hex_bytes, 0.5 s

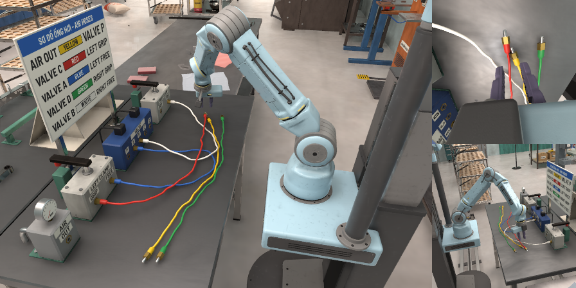R -54 611 1156, -2 97 26, 100 0 7, 26. Base. Camera 692, 0 58 82, 100 0 0

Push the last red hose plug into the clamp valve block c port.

8747D1A6C7DB800896A36800800800
